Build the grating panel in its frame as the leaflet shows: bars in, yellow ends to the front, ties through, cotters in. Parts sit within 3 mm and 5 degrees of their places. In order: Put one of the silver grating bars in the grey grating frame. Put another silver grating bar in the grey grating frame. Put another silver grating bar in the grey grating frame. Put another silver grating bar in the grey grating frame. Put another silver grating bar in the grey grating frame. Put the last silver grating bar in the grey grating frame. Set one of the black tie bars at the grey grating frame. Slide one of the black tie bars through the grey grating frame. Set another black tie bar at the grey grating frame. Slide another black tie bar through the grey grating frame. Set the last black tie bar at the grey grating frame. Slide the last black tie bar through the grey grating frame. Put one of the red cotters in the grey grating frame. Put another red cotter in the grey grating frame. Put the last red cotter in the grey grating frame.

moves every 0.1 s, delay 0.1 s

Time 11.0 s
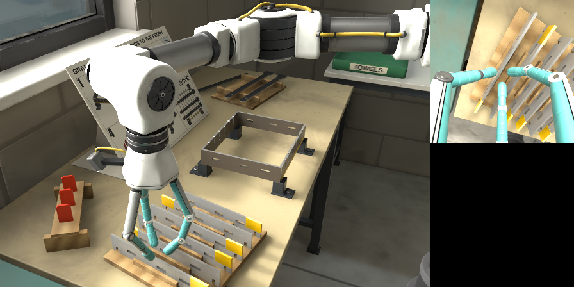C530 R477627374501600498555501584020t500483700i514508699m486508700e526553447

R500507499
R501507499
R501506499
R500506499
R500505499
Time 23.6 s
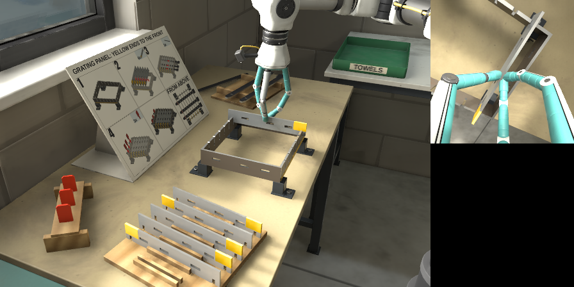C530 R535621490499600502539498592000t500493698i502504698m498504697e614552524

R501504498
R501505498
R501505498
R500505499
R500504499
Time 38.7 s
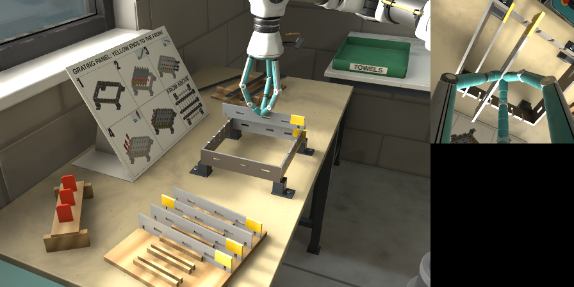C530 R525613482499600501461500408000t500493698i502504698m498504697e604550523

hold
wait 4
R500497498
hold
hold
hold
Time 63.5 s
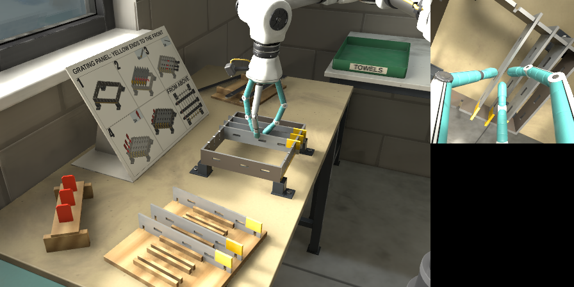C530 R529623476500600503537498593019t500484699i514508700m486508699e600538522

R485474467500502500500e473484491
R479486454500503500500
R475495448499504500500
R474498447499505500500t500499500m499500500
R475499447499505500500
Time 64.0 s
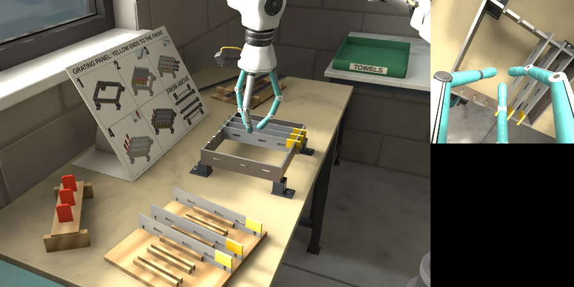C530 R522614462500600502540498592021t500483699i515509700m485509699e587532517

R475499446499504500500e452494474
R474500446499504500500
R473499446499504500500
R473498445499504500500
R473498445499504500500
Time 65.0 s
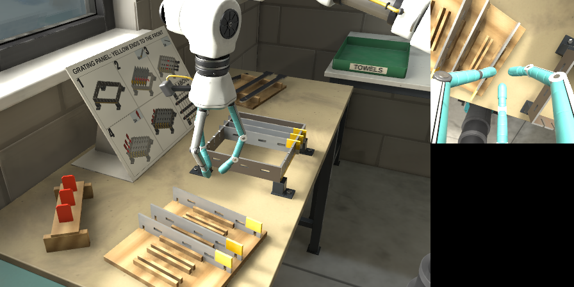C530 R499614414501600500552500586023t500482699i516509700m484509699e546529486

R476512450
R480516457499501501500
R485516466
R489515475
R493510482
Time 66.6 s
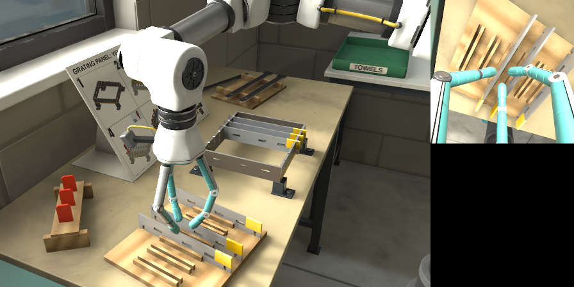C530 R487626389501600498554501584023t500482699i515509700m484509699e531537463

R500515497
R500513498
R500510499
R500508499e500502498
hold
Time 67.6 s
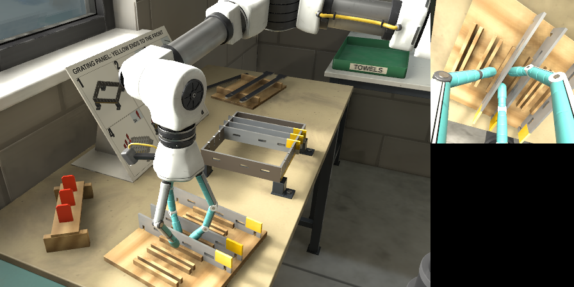C530 R486633388501600498554501584022t500482699i515509700m485508699e531540462

Rt500505500i495497500m504498500
Rt500505500i495497500m504498500
Rt500505500i495497500m504498500
Rt500505500i495497500m504498500
Rt500500499i495496499m504497500
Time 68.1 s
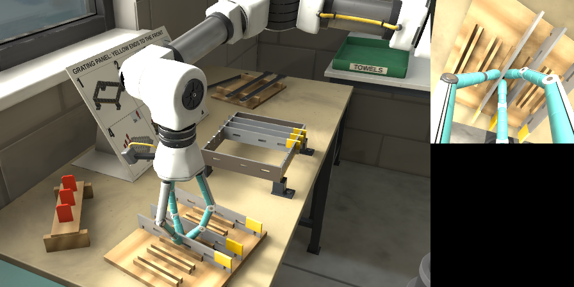C530 R486633388501600498554501584006t500491700i507505700m491505700e531540462

Rt500507497i492494496m507495497
Rt500519492i478486488m521487489
Rt500531486i467479479m533480480
Rt500533484i464477477m535478478
Rt500531485i465477477m534479478
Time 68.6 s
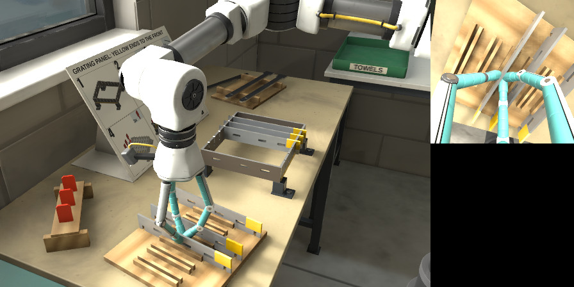C530 R486633388501600498554501584000t500493698i501504698m497504698e531540462

hold
hold
Rm533478479
hold
hold
R500497499
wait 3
R500490498
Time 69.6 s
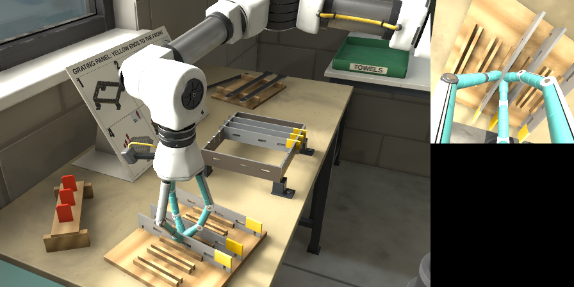C530 R486633388501600498554501584000t500493698i501504698m497504697e531540462

R500481498
R500469498
R500460499
R502453503
R505451507
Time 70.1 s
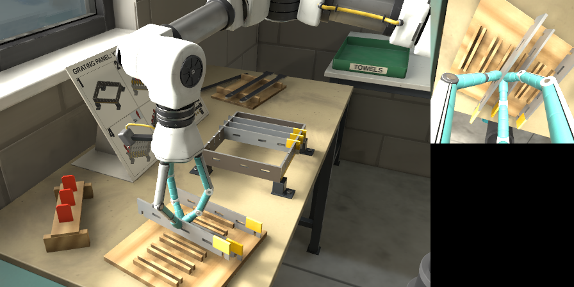C530 R486622388501600498554501584000t500493698i501504698m497504697e532535463

R512460519500499500500
R517472532500498500500
R522486543500497499500
R524494547500497499500
R527498547501497499500
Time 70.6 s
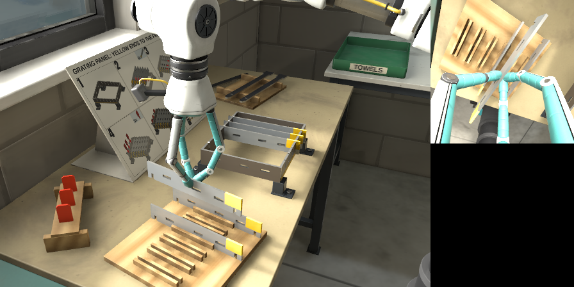C530 R492609401501600498552501585000t500493698i501504698m497504697e538528473

R528499547501497500500
R527498547501497500500e534498541
R526498548500497500500
R526498548500497499500
R526499548501496499500
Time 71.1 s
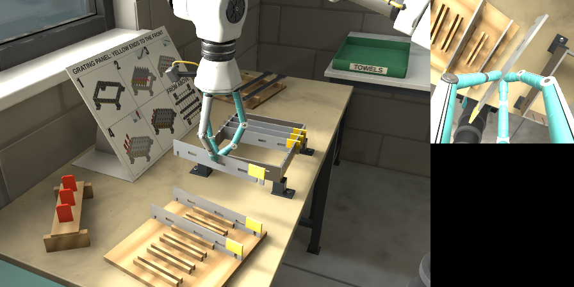C530 R503609423500600498548502588000t500493698i501504698m497504697e552527493

R525499547501496499500
R524499546
R524499546500497499500
R524499547500497500500e546505528
R524499547500497500500
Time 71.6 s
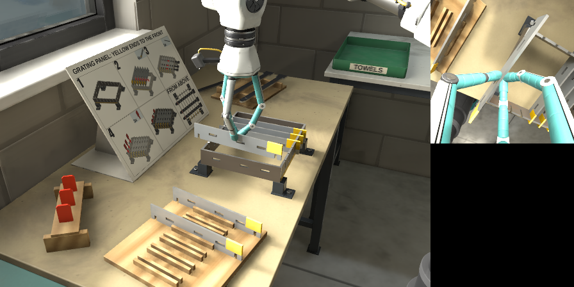C530 R515609447501600498543501590000t500493698i501504698m497504697e575531511

R524499546501497500500
R522502540
R519506533501498499500
R514509524
R510509517
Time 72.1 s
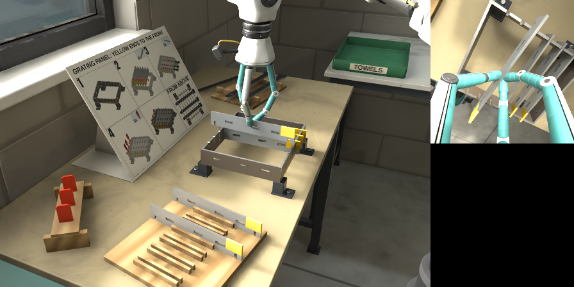C530 R523611464501600498540501592000t500493698i501504698m497504697e589533518

R506505509
hold
hold
hold
hold
R500499499500499500500
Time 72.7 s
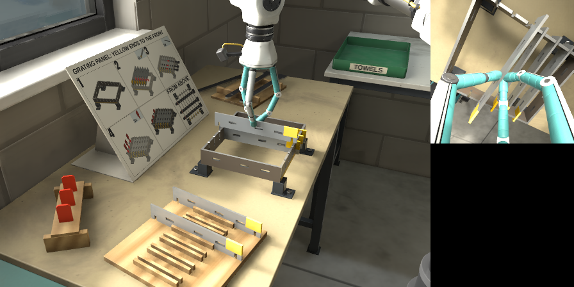C530 R525613468502600499540500592000t500493698i501504698m497504697e594535520

R500500499501498501500
R501502499501497501500
R502503498502496501500
R502504498502496501500
R502505498501496501500
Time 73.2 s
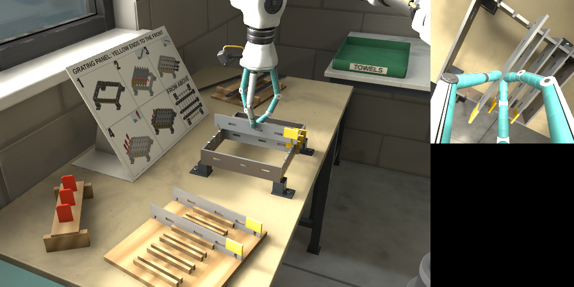C530 R526615468501600500536499593000t500493698i501504698m497504697e594536520

R501505498
R501505498
R501504498e503500501
R501503498
R501502498
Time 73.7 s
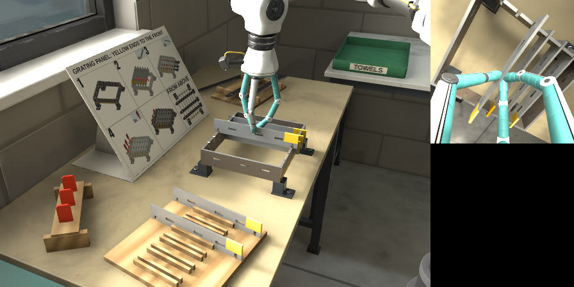C530 R526618468500600501534499594000t500493698i501504698m497504697e594537520

R501502498
R500501498
hold
hold
hold
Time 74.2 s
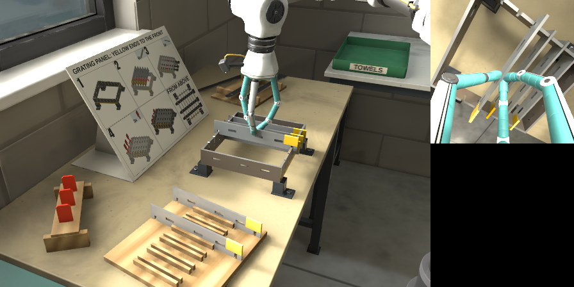C530 R526619468500600501534499594000t500493698i501504698m497504697e594536520

R501498499
R501499499
R501500499501500500500
R500502499
R500503499
R500504499
R500504499
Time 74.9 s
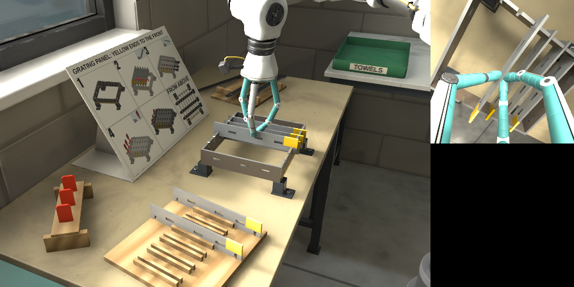C530 R526621468500600501533499594000t500493698i501504698m497504697e593537520

R500504499
R500504499
R500505498
R500505498
R501505498
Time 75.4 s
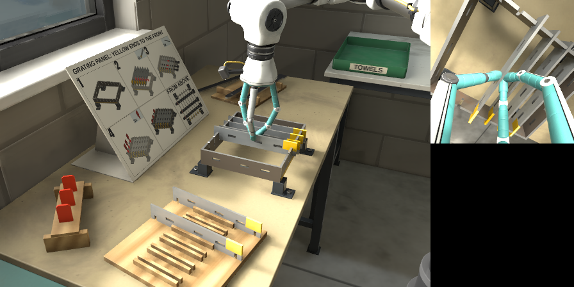C530 R526623468500600502534499594000t500493698i501504698m497504697e593538520

R501504499
R501504499
R500503499
R500502499
R500501498
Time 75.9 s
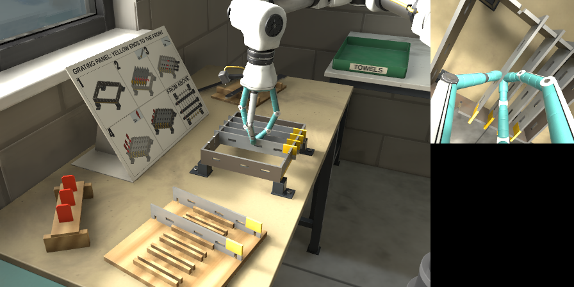C530 R526626468500600501533499594000t500494698i501504698m497504697e593539520

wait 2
Rt500521491i475483485m524484486
Rt500506498i492495497m507495497
Rt500499500i501500500m499500500
R500500499t500499500i501500500m499500500
Rt500498500i502500500m499500500
Rt500498500m499500500
Rt500495500i507502500m495502500
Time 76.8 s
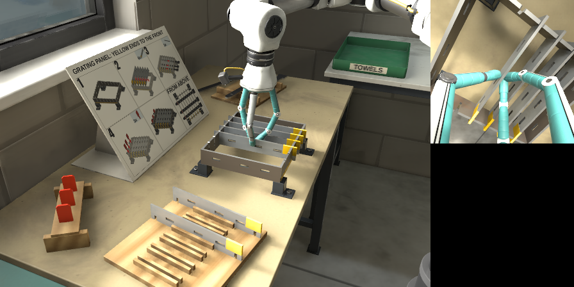C530 R525627468500600501533499594004t500491698i503506699m495506698e593540520

Rt500494501i510502500m493502501
Rt500497501i510502500m494501501
Rt500499501i504500501
R501497498t500499500i501500500m498500500
R501490498t500499500
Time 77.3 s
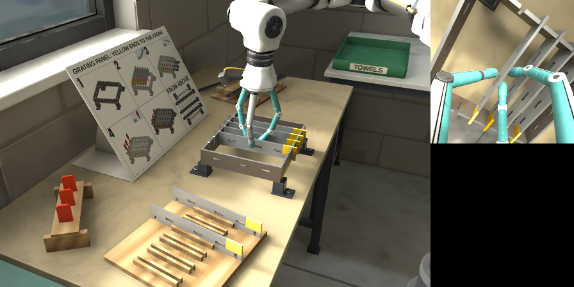C530 R525627468500600501533499594018t500485699i514508699m487507699e593540520

R500481497t500498500i501500500m498501500
R498470496
R495464490500501500500
R489470477500503499500e482484492
R483480463499505499500t500499500i501501500m499501500
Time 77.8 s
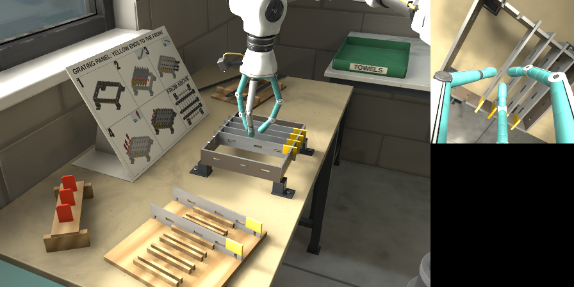C530 R524615465500600501535499594021t500483699i514508699m485508699e590535519

R478491454499505499500
R477496450499506500500
R476500450499506500500e456495477
R476501449499506500500
R476501450499506500500
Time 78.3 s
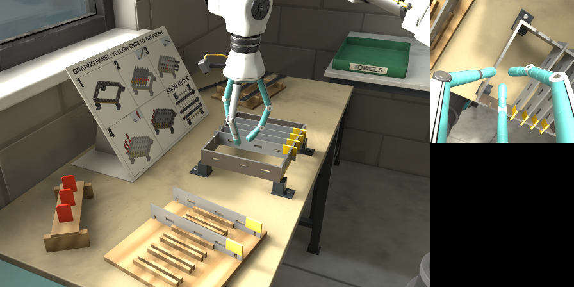C530 R515613446501600500542499591023t500482699i515509699m485509699e574532511

R477499450499506500500i501500500
R477498450499506500500
R477498449499506500500
R476500449499505500500
R475503449500505501500e465500462
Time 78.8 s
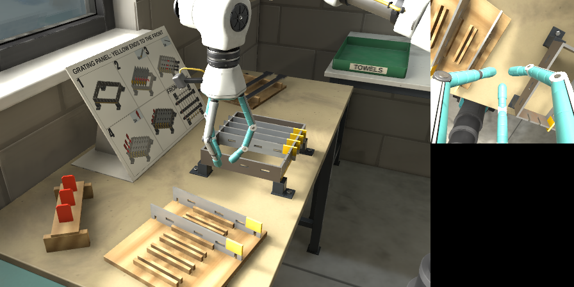C530 R504613423502600499550500586023t500482699i516509699m484509699e555531496

R476508450500504501500
R477513452500503501500
R481517458
R484517466
R489513475
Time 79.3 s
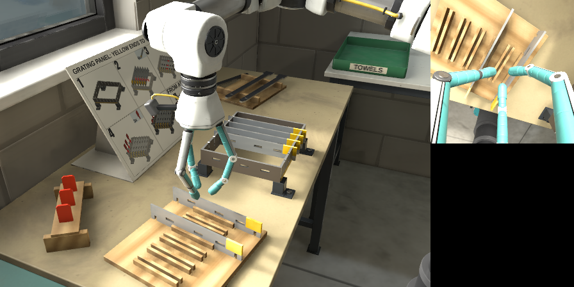C530 R494619401502600499555500584023t500482699i516509699m484509699e538534476

R493509481
R496504489
R499501494
hold
hold
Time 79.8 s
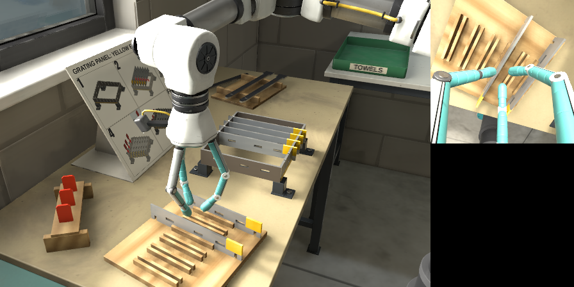C530 R492622397502600498555500584023t500482699i516509699m484509699e536535472

hold
R500502499
R500505498
R500509498i499500500
R500512497
R500515497
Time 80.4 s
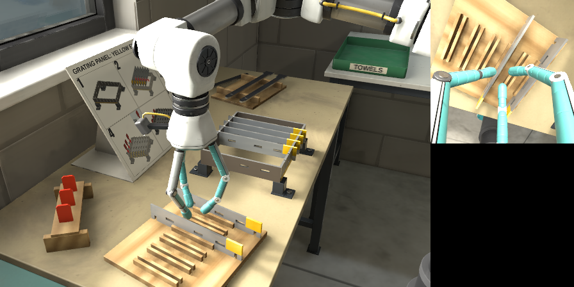C530 R491624396501600498554501584023t500482699i516509699m484509699e535537472

R500517498
R500516498
R501513499
R501510499
R501507499
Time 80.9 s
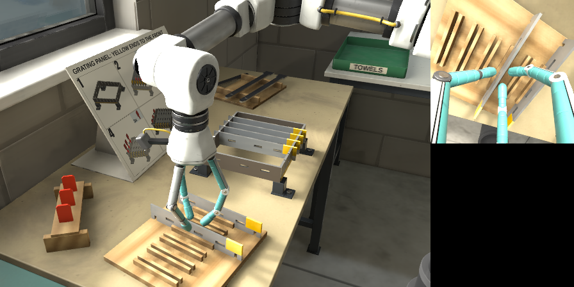C530 R491631396502600498554501584023t500482699i515509699m484509699e535540471

hold
R500501498
hold
Rt500505500i496497500m503498500
hold
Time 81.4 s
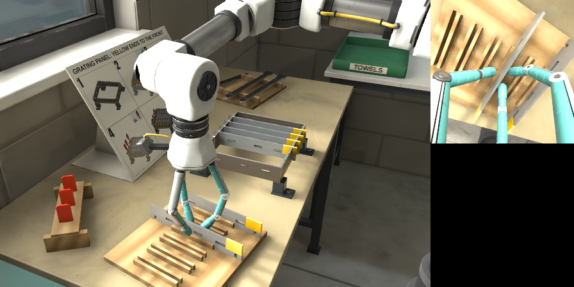C530 R491633396501600498554501584023t500482699i515509699m484509699e534541471

Rt500505500i496497500m503498500
Rt500505500i496498500m503498500
Rt500505500i496498500m503498500
Rt500505500i496498500m503498500
Rt500500499i496497500m503498500
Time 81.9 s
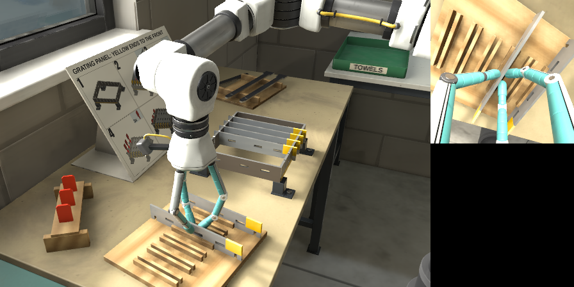C530 R491633396501600498554501584009t500490700i509506700m489506699e534541471

Rt500499500i495496500m500500501
Ri495496499m499500500
Rt500508498i492494496m508495497
Rt500520492i478486488m523487489
Rt500530485i466479478m535480480
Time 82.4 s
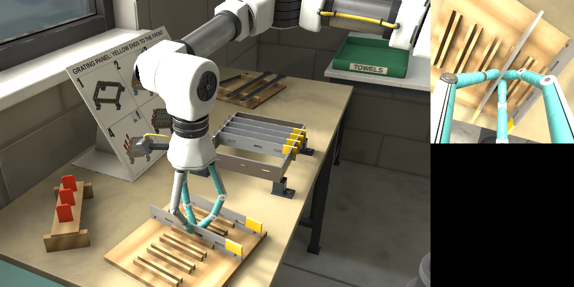C530 R491633396501600498554501584003t500490700i504504700m492505699e534541471

Rt500532484i466477477m533479479
Ri465477477m533479479
hold
Rt500530486
R500494499
R500487499
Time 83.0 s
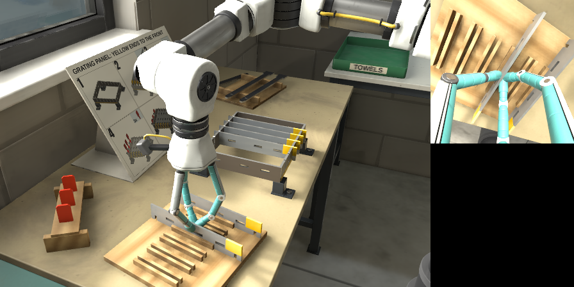C530 R491633396501600498554501584000t500493698i501504698m497504697e534541471

R500475499
R500464499e504480502
R501455501
R504450505
R510456516500499500500
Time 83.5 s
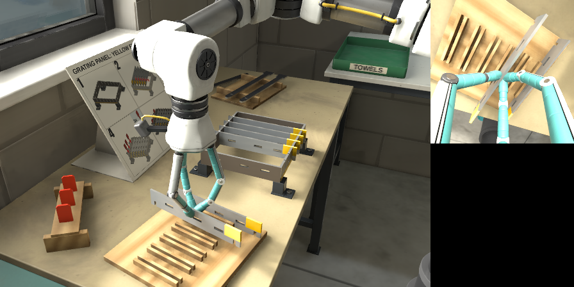C530 R491622396501600498554501584000t500493698i501504698m497504697e535535471

R516469530500497500500
R522483542500496500500
R524492547500496500500
R526496549500496499500
R526498549500496499500e536501541
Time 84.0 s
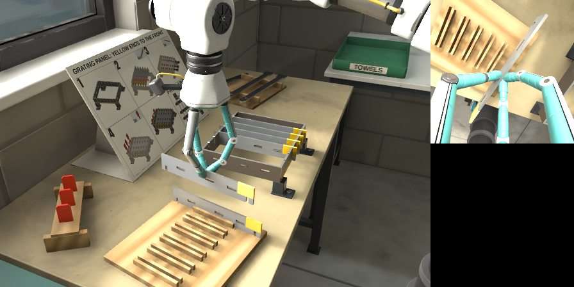C530 R498610410501600498551501586000t500493698i501504698m497504697e545529485

R526499549500496499500
R525499548500496500500
R525499547501496500500
R524499547501496499500
R524499547501496499500
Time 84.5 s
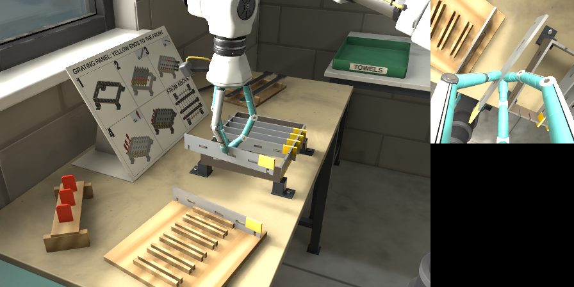C530 R509610433501600497546502589000t500493698i501504698m497504697e562530502

R525499548500496499500e547505529
R524500545500496500500
R521503539
R516507529501498500500
R512509521
